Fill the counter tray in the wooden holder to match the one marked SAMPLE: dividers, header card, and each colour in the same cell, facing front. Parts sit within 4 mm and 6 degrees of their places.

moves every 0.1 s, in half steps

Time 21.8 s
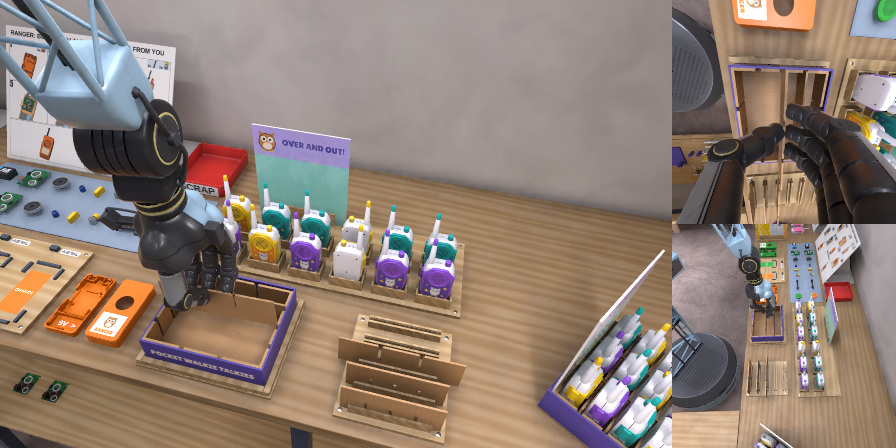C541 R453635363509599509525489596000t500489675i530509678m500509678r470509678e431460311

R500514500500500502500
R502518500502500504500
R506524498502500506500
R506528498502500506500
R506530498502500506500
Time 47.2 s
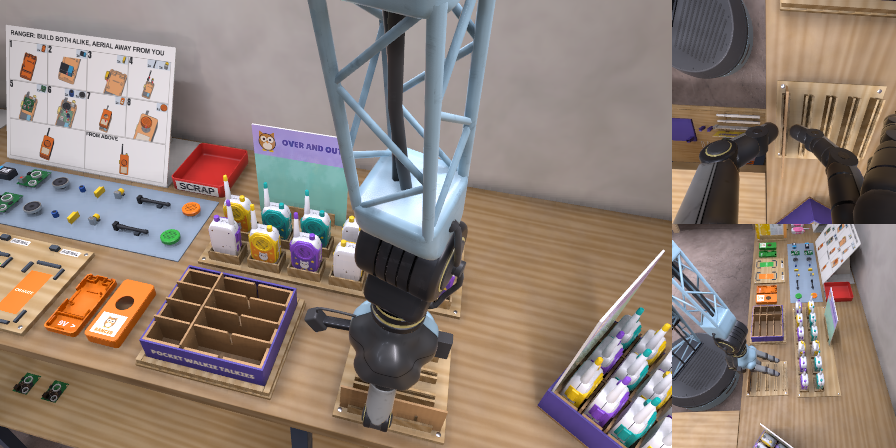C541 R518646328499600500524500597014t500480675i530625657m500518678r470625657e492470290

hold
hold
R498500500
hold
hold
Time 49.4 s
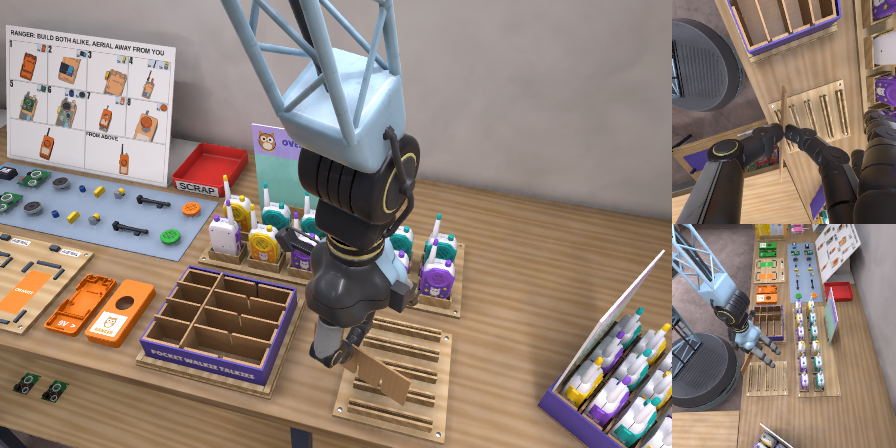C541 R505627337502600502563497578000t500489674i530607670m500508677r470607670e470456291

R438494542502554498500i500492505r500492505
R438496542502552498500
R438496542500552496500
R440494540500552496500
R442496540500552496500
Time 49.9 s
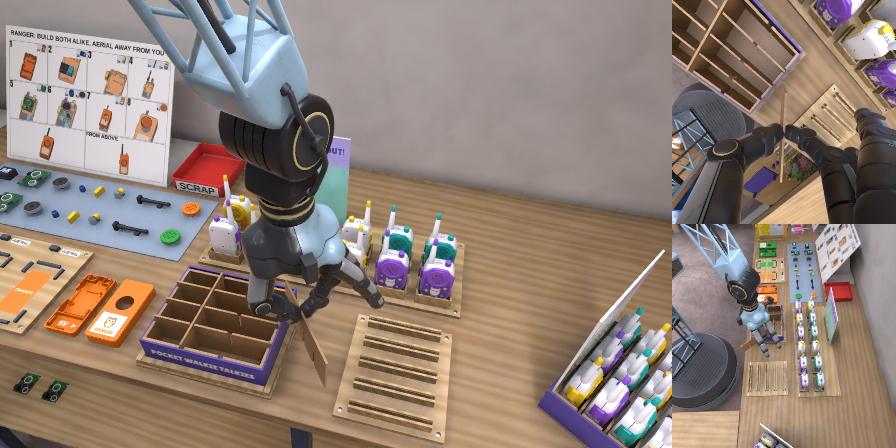C541 R490626348505600501591495541000t500489674i530600675m500508677r470600674e450456302

R442496540500552496500
R440496542500552496500
R436498544500552496500
R432504546500552498500
R438514542500542498500
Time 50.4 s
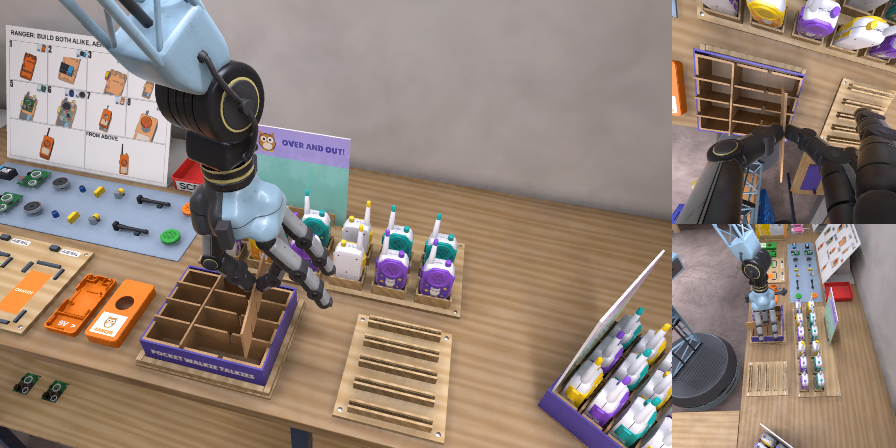C541 R472625361508600497599492487000t500489674i530599675m500508677r470600675e427460311

R460526528500522498500
R482526514500508498500
R496516504
R498508500
hold
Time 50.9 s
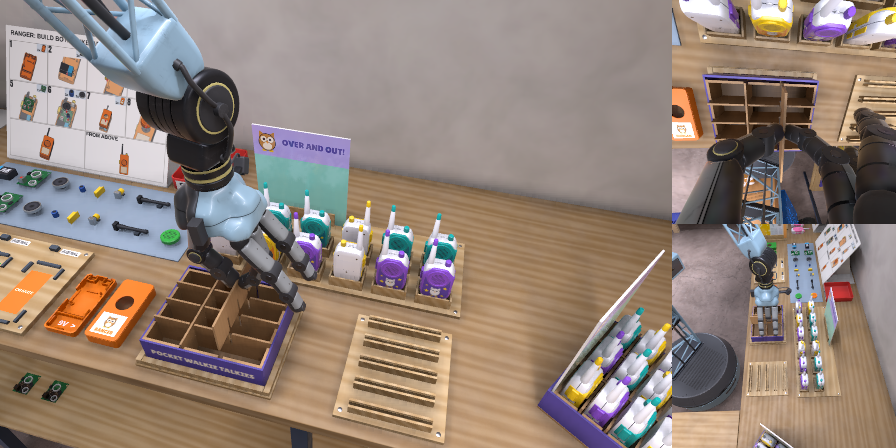C541 R466630365509600496597490476000t500489674i530599675m500508677r470600675e421465316

hold
hold
hold
hold
R504502500500502504500
R506506500502504504500
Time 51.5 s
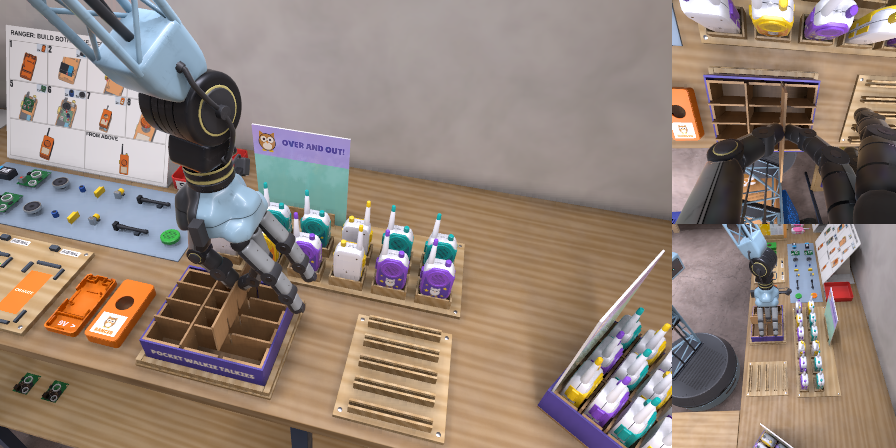C541 R467631365507600496597492475000t500489674i530599675m500508677r470600675e422465316

R506508500
R500508498500500502500
R498510500
R500512500
R500514500
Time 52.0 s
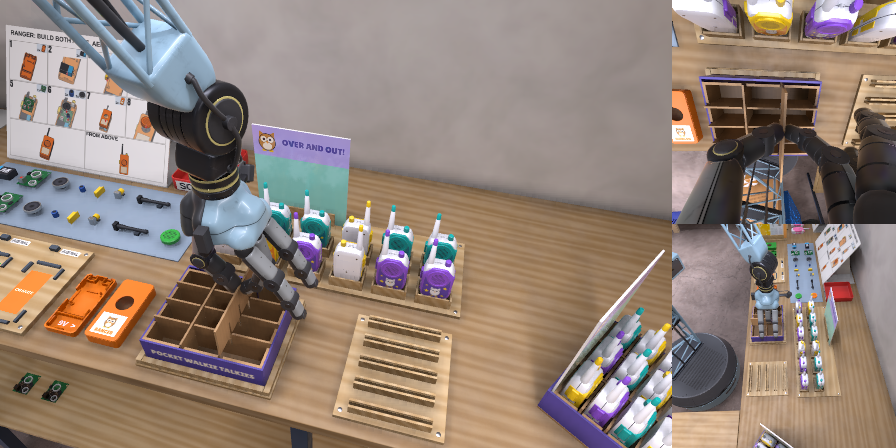C541 R467634365506600496597493475000t500489674i530599675m500508677r470600675e425466318

R500514500
R500514500
R500514498
R500516498
R500518498
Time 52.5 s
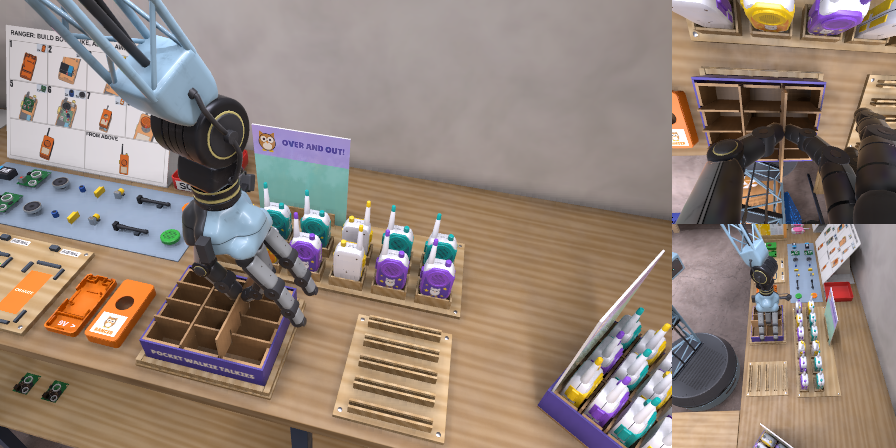C541 R467638365506600496597493475000t500489674i530599675m500508677r470600675e426469320

R500520500
R500522500
R500526500
R500528500
R500524498
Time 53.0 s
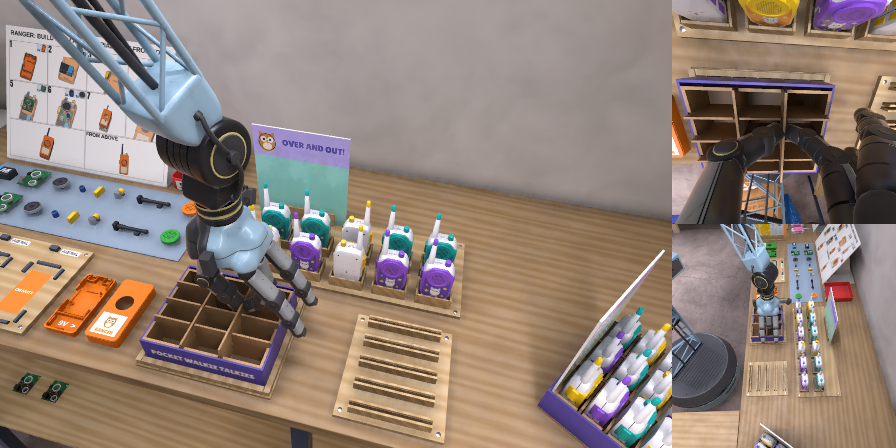C541 R467645365506600496597493475000t500489674i530599675m500508677r470600675e427473323

R500518498
R500510498
R500504500
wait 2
Rt500513494m500478489
Rt500500501m500499500
Rt500499500m500501500
hold
Rt500499499m500500499
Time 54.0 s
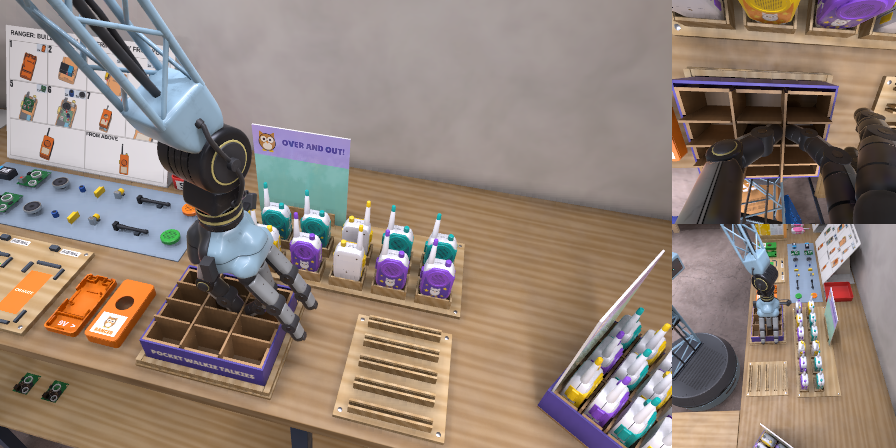C541 R467646365506600497597493475000t500487675i530599675m500510678r470600675e428475325

hold
Rt500495500i500502499m500504500r500502499
Rt500490500i500513492m500510500r500513492
Rt500489501i500514491m500510500r500515491
Rt500494501i500513491m500506500r500514490
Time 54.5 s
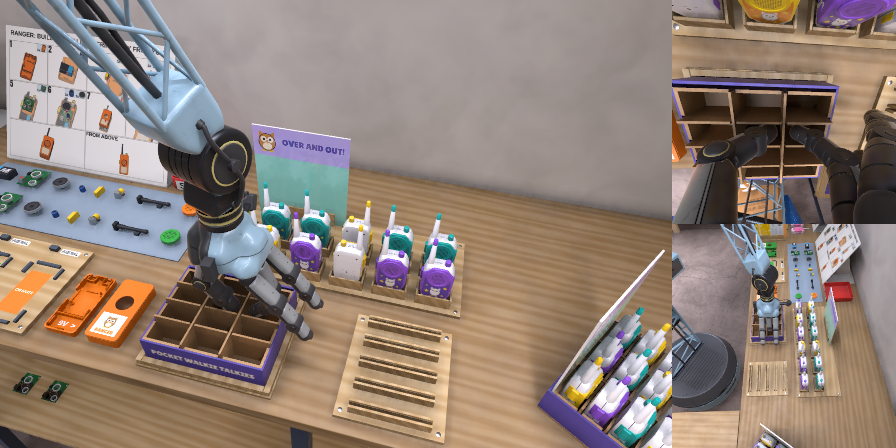C541 R467647365506600496597493475018t500478675i530611668m500519677r470612667e428475325

Rt500499501i500512491r500511492
Ri500511491r500509492
Ri500509493r500508493
Rt500501500
R500488500
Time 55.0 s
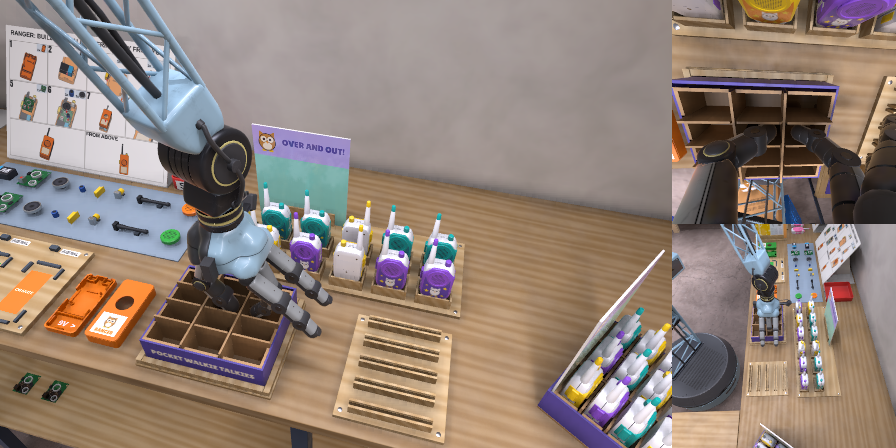C541 R467646365506600496597493475019t500478676i530624657m500520677r470624658e428475325

R502466502
R510446516
R524436542500500498500
R536438562
R543444574500498498500
